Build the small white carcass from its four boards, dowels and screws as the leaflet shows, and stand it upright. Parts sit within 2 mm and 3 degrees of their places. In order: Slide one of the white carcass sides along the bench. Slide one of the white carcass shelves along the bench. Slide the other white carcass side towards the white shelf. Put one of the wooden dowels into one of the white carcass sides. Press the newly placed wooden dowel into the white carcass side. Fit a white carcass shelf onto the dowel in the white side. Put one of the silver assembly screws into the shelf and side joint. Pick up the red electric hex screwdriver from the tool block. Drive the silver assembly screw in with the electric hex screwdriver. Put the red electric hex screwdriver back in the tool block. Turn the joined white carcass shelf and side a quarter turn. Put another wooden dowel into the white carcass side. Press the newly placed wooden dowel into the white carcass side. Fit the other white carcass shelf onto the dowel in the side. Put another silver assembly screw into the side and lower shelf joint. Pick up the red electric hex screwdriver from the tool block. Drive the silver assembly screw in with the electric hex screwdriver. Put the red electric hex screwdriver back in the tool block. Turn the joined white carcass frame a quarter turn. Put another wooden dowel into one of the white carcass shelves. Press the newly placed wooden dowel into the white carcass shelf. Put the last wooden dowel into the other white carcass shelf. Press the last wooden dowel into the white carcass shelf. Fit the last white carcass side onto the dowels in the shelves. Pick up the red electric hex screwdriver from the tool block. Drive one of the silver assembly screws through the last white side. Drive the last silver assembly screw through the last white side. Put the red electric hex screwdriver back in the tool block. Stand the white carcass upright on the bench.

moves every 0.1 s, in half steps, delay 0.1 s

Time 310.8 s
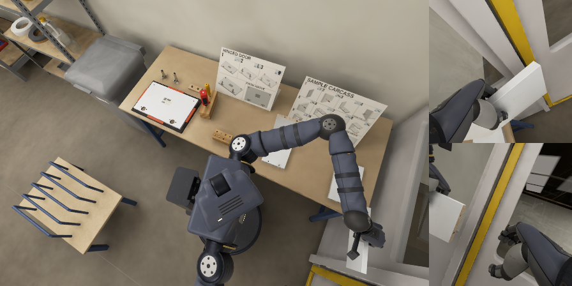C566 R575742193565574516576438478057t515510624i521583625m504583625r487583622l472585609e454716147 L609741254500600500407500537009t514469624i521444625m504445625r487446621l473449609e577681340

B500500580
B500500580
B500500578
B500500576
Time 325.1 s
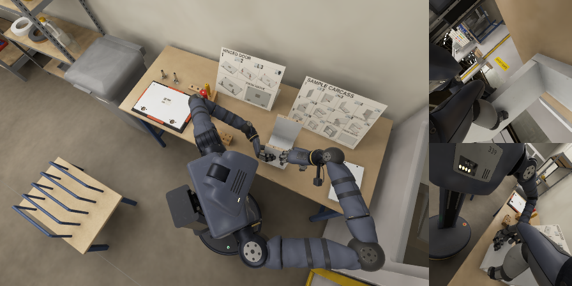C566 R555744323500600500410500543068t515505624i521588625m504589625r487588622l472590609e587695239 L544787352592505461539484591009t515469624i522443626m504445625r488448622l474450608e443745419

R484500462 L530480486511500523500
L534478483514500528500
L539476482515502532500
L541478480515502534500
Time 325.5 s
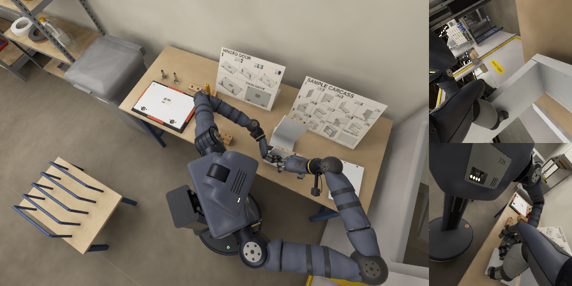C566 R552743316500600500410500543068t515505624i521588625m504588625r487588622l472590609e587694231 L551784349589525462542483589009t516469624i522443626m505445625r488448621l474450608e451742422

L544482479515500534500
L546486477517500534500
L546490477517500534500
L546494477517498534500
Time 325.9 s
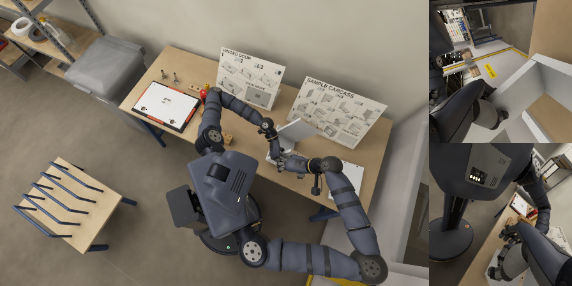C566 R552743316500600500409500542068t515505624i521588625m504588625r487588622l472590609e587694231 L561781345580551467547484587009t515469624i522443626m505445625r488448621l474451608e469740424

L546500477517498536500
L546504475517500536500
L544508475517500534500
L544512477515500534500
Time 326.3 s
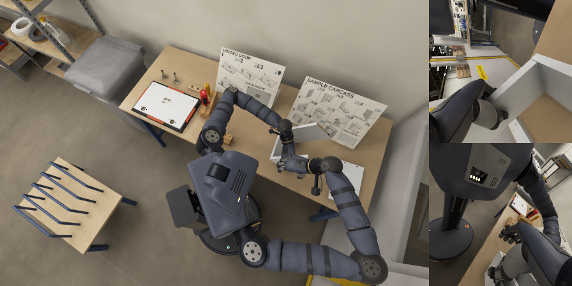C566 R552743316500600500409500543068t515505624i521588625m504588625r487588622l472590609e587694231 L571782340563573475550486586009t515469624i521443626m504445625r488448621l474451608e491737421

L546514479515500534500
L546514479515500532500
L544520479515500532500
L541522480515500532500
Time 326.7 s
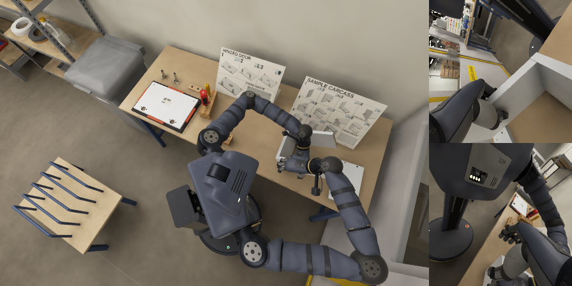C566 R552743316500600500409500543068t515505624i521588625m504588625r487588622l472590609e587694231 L580787336542589484553490584009t515469624i522443626m505445625r488447622l473450608e512735411

L536524483516500530500
L534524483514500528500
L530524486515500526500
L525522487513500523500
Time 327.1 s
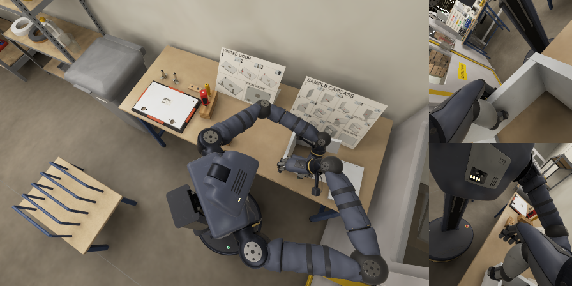C566 R552743316500600500409500543068t515505624i521588625m504588625r487588622l472590609e587694231 L588793332519598495556494583009t515469624i522443626m505445625r488447622l473450608e528734396

L521520488512500521500
L519516490509500516500
L512512492506500511500
L505506495505500507500
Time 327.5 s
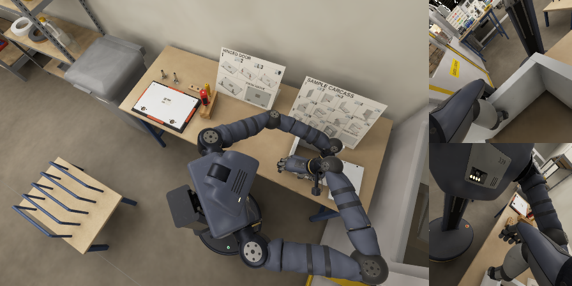C566 R552743316500600500409500542068t515505624i521588625m504588625r487588622l472590609e587694231 L592798330503600502556497583009t515469624i522443626m505445625r488447622l473450608e537735381

L500500498503500503500
hold
hold
hold
hold
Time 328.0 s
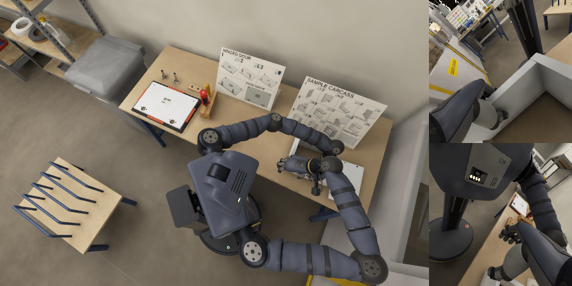C566 R552743316500600500409500543068t515505624i521588625m504588625r487588622l472590609e587694231 L592799330500600504556497583009t515469624i522443626m505445625r488447622l473450608e539735377

L502498500
hold
L500498502
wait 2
L500502500t500474491i498516493m500505498r500503499l501500500
Lt500499500i500501500m500501500r500501500l500500501
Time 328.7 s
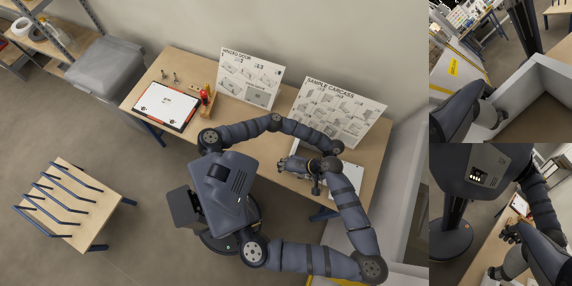C566 R552743316500600500410500543068t515505624i521588625m504588625r487588622l472590609e587694231 L592799330501600504556497583009t515469624i521443626m505445625r488447622l473450608e539735377

Lt500501500i501498500m500498500r500498500l500499500
Lt500502500i501497500m500497500r500497500l500499499
L500502502t500502499i500497500m500496500r500496500l499495500
Lt500505499i500493500m500492500r500488500l499490501
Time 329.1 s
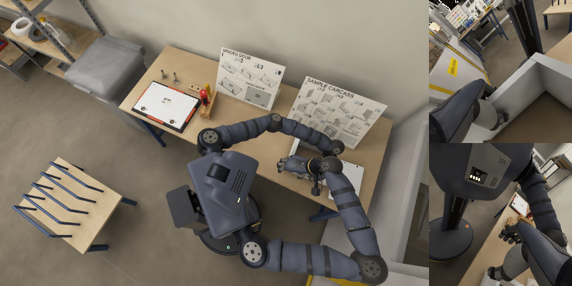C566 R552743316500600500409500543068t515505624i521588625m504588625r487588622l472590609e587694231 L592799330501600504556497583015t515472625i522440626m504442626r488445622l474449608e539735377

Lt500511499i500485499m500485499r500483500l498481502
Lt500514500i500483499m500483500r500481500l499479502
Lt500510500m500486500r500486499l500481500
Lt500504500l501488499
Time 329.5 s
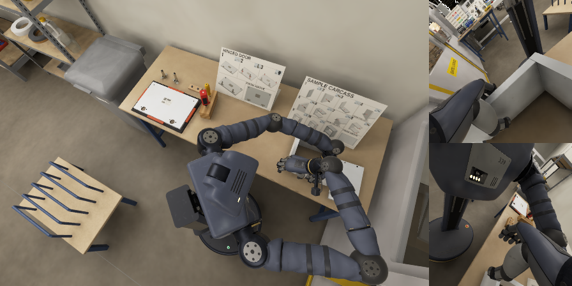C566 R552743316500600500409500543068t515505624i521588625m504588625r487588622l472590609e587694231 L592800330501600504556496583044t515484624i522424625m504426625r488426622l471427610e539735377

hold
hold
L500494500
L500486500
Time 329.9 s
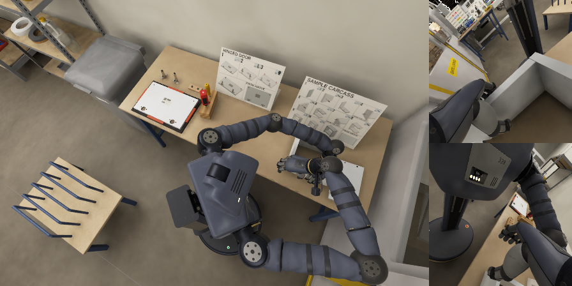C566 R552743316500600500409500543068t515505624i521588625m504588625r487588622l472590609e587694231 L592799330501600504556497583050t515486624i522421625m504421625r488421621l472419609e539735377

L500474498
L500462498
L498450498
L498440498
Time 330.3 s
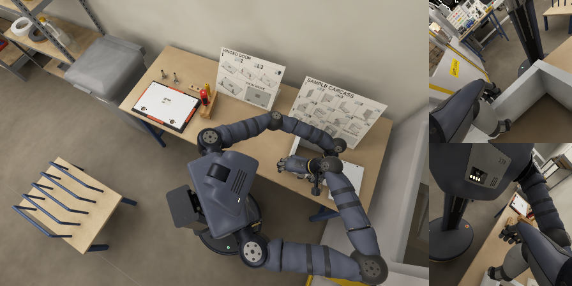C566 R552743316500600500409500543068t515505624i521588625m504588625r487588622l472590609e587694231 L592793330501600504556496583050t515486624i522421625m504421625r488421621l472419609e539733378

L498436498
L498438498
L498454498
L500480500
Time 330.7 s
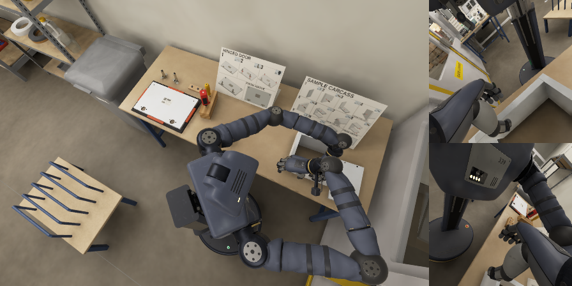C566 R552743316500600500409500543068t515505624i521588625m504588625r487588622l472590609e587694231 L592779329501600504556496583050t515486624i522421625m504421625r488421621l472419609e539726380

hold
hold
hold
Lt500501501i499499501m500501500
Lt500506502i498492502m500510497r500506499l500501500
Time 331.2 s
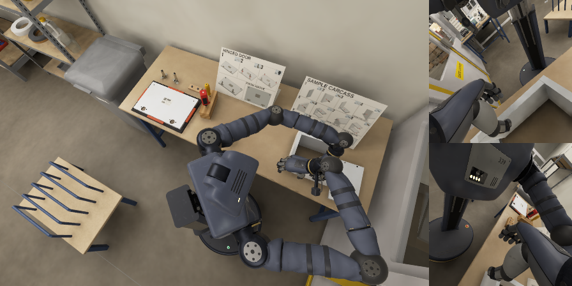C566 R552743316500600500409500543068t515505624i521588625m504588625r487588622l472590609e587694231 L592778329501600504556497583050t515486624i522421625m504421625r488421621l472419609e540725380

Lt500515501i496483501m500529479r500525487l502517498
Lt500522499i495478498m501533459r501536468l506537483
Lt500520498i496483497m502520461r502530454l507539461
Lm501506474r501512463l503522457
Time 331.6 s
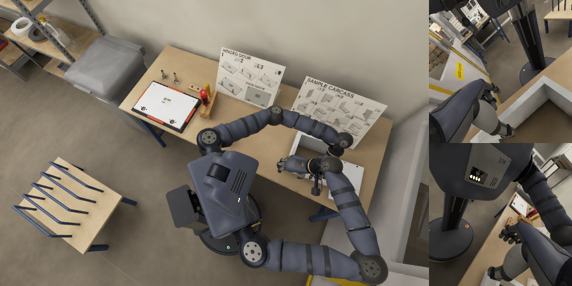C566 R552743316500600500409500543068t515505624i521588625m504588625r487588622l472590609e587694231 L592778329501600504556497583063t515505625i517400625m505454593r489454597l477449599e540725380

Li499497499r501502479l501505473
Lm501501494l500499488
hold
L486498509500498502500t500487501i500508501r500500498
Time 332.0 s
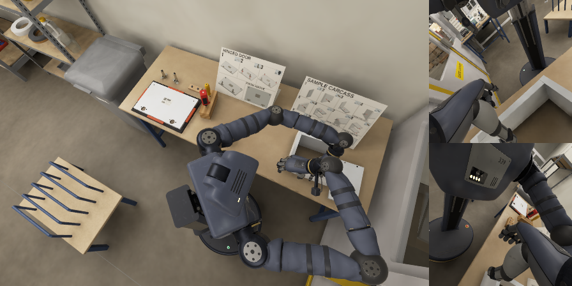C566 R552743316500600500409500543068t515505624i521588625m504588625r487588622l472590609e587694231 L592778329501600504556497583072t515512623i515395624m506456575r490460567l479461562e540725380

L462494524499494504500t500484501i500511502l500500499
L438492538499492504500t500486498i500513501
L420492546499490504500t500490492i500513492
L412496548499490504500t501488485i500511489
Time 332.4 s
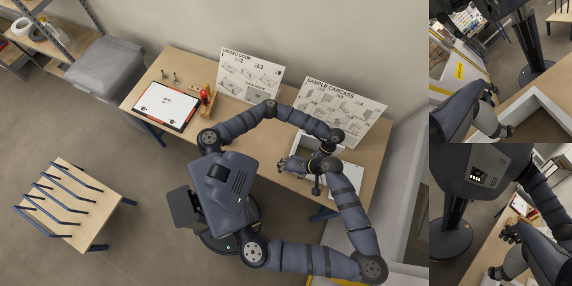C566 R552743316500600500410500543068t515505624i521588625m504588625r487588622l472590609e587694231 L582777335498600504553498585048t515495623i515408625m507456574r490460566l478461560e534725390

L410500546499490504500t501490485i501511483
L408504545501490504500t501489490i501510489
L408506545502492502500t500490496i501510494
L408508545500494502500t501490499i501509499
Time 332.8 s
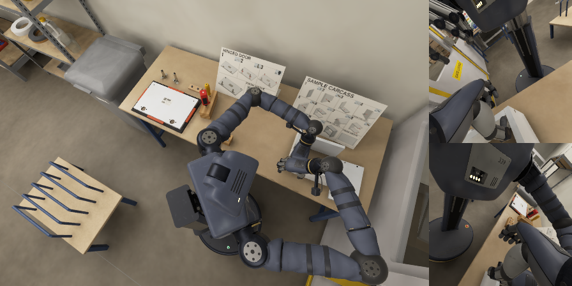C566 R552743316500600500409500543068t515505624i521588625m504588625r487588622l472590609e587694231 L562777346496600504546498589026t516481607i516425608m507456574r490460566l478461560e518726408

L406510545500494502500t500499500i500501500
L406512545500494500500t500500499i500502499m500500498r500500498l501499498
L408514545500494500500t500499500i500505500m499500500r500500501l501500500
L410516546500494500500i501505500r500500501
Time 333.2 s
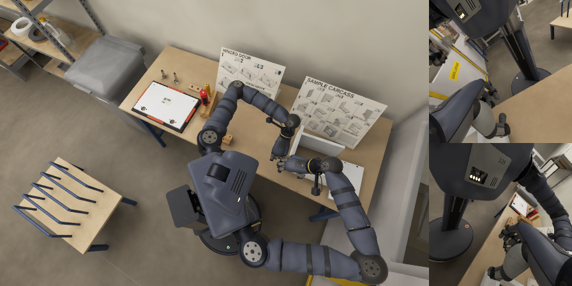C566 R552743316500600500409500543068t515505624i521588625m504588625r487588622l472590609e587694231 L541780355497600504542498591018t517477606i517430607m507456573r490460565l479461559e498726421

L410516546500494500500t501496500i501504500m500500501
L412518548498494500500t501496500i500502500
L412520548498494502500t500499499i500502499r500500499l500500499
L412522548498492502500t500499500i500501500r500499500
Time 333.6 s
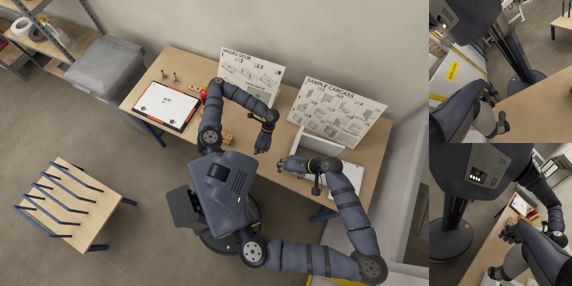C566 R552743316500600500409500543068t515505624i521588625m504588625r487588622l472590609e587694231 L521784366498600503537498593011t517472607i518435608m506456574r490460566l479461560e474725427

L414524549498492500500i500502500r500500499
L414526549498492500500t500497499i500504499m500500498r500500498l500499498
L416528549496492499500t500499500i500499500m500500501r500500501l500500501
L417532549496490499500m500500501r500500501l500500501
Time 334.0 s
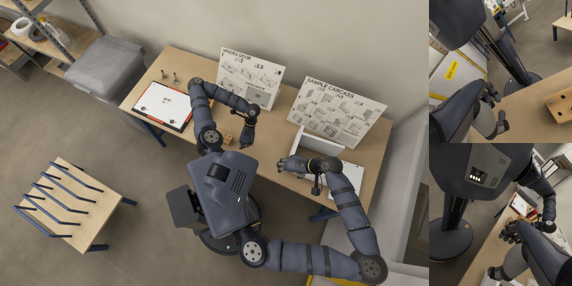C566 R552743316500600500409500543068t515505624i521588625m504588625r487588622l472590609e587694231 L502789376498600501532500595008t517471606i518438607m506456573r490460565l479461558e448720426

L419536550496488501500
L429538544496488499500
L443538535496490499500
L462536522498492500500
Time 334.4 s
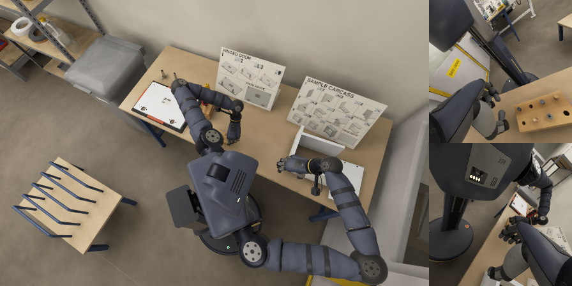C566 R552743316500600500409500543068t515505624i521588625m504588625r487588622l472590609e587694231 L485797386499600497523503597010t517471606i518435607m506456574r490460566l479461560e429713420

L483534511
L495524503
L500510500
L502502500500500500500
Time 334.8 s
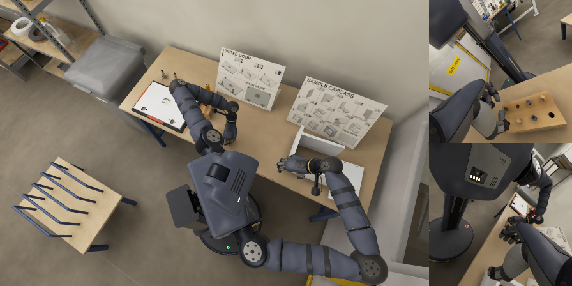C566 R552743316500600500410500543068t515505624i521588625m504588625r487588622l472590609e587694231 L481803388499600496521504598010t517471606i518435607m506456574r490460566l479461560e427712419

hold
hold
hold
L500512498
L501522496
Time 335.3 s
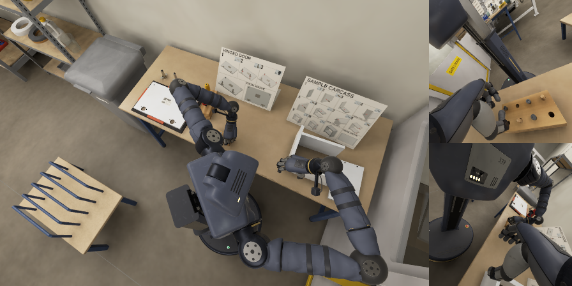C566 R552743316500600500409500543068t515505624i521588625m504588625r487588622l472590609e587694231 L482804388499600496521504598010t517471606i518435607m506456574r490460566l479461560e427712419

L501522496
L500516498
L500512500
L500510500
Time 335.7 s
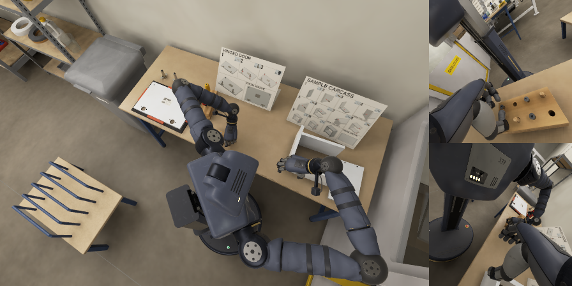C566 R552743316500600500409500543068t515505624i521588625m504588625r487588622l472590609e587694231 L482808388499600496521504598010t517471606i518435607m506456574r490460566l479461560e430714420

L500510500
L500510500
hold
Lt500501501
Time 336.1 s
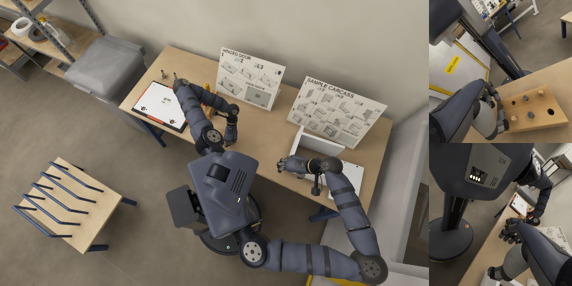C566 R552743316500600500409500543068t515505624i521588625m504588625r487588622l472590609e587694231 L482810388499600496521504598009t517470605i518435607m506456574r490460566l479461560e431714421

hold
Lt500502502
Lt500497502i500504501
hold
Lt500496501i500505500
Li500505500
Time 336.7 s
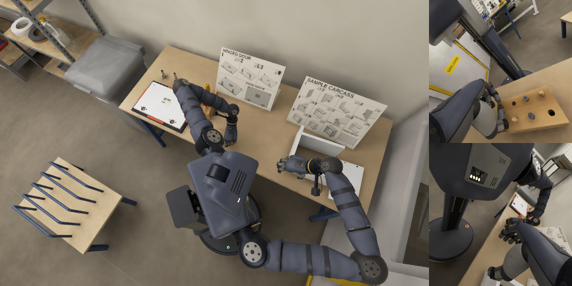C566 R552743316500600500409500543068t515505624i521588625m504588625r487588622l472590609e587694231 L482810388499600496521504598007t517468606i518436608m506456574r490460566l479461560e431714421

Li501505500
Lt500498501i500505501
Lt500503501i500504501
Li500504501
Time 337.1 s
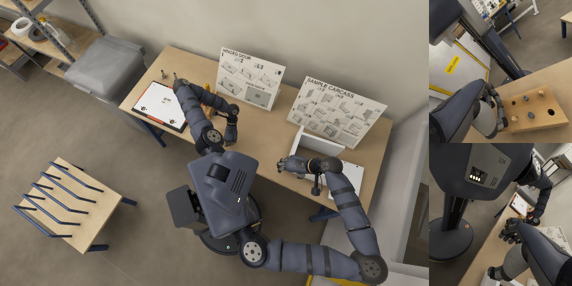C566 R552743316500600500409500543068t515505624i521588625m504588625r487588622l472590609e587694231 L482810388499600496521504598001t517466606i518442607m506456574r490460566l479461560e431714421

Li500505500
hold
Lt500501500i500499500
Lt500498499i500501499m500500499r500500499l500500499
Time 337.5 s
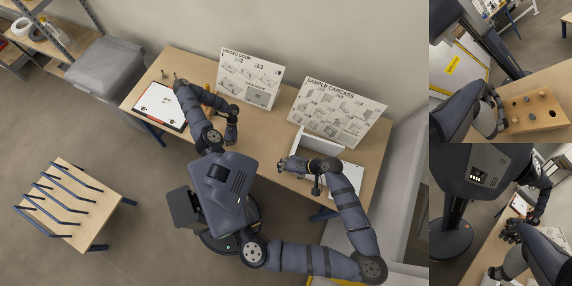C566 R552743316500600500409500543068t515505624i521588625m504588625r487588622l472590609e587694231 L482810387499600496521504598002t517468606i519446607m506456574r490460566l479461560e431714421

Lt501495499i501503498m500500497r500500497l501500497
hold
Li501504499m500500497r500500497l501499497
Lt500497499i500504499m500500497r500500497l501500497
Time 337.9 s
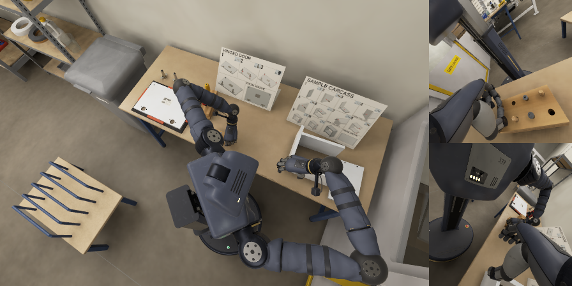C566 R552743316500600500409500543068t515505624i521588625m504588625r487588622l472590609e587694231 L482810388499600496521504598000t518465605i520446606m506456572r490460563l479461557e431714421

L498504500m500500497r500500497l500500498
Lt500497499i500504499m500500497r500500497l500500498
hold
Lm500500497r500499497l500499498
hold
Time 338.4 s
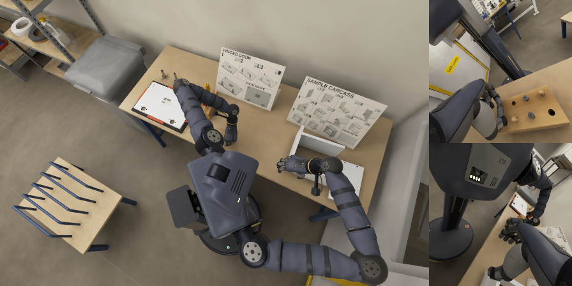C566 R552743316500600500409500543068t515505624i521588625m504588625r487588622l472590609e587694231 L482810388499600496521504598000t517464605i519447606m507456568r490460559l479460554e431714421

L500500502m500500497l500499498
L500498502m500500497r499499499
L498496500
L498492500t501498500i501503500m500499499r500499499l500499499
